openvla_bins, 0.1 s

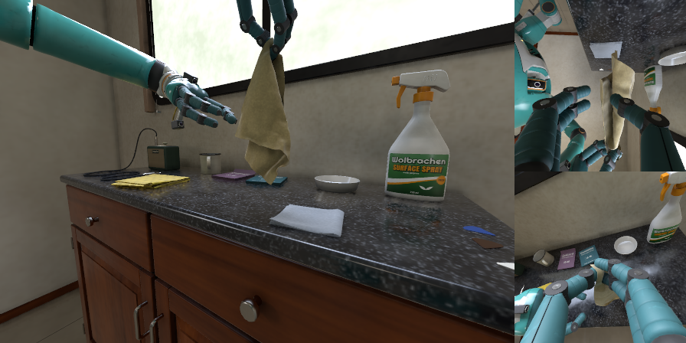R 28 -216 344, 32 51 80, 79 33 -52, 0, tips 0 -4 143, 12 0 145, -12 2 147. L -68 -104 381, 73 53 -43, 57 -12 81, 27, tips 0 23 146, 12 -22 147, -12 -22 147. Head 33 8. Camera 941, 0 -99 -14

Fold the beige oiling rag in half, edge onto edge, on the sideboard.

128 128 128 128 128 128 0 128 128 128 128 128 128 128 128 128 128 128 128 128 128 128 56 128 128 128 128 128 128 128 128 128 128 128
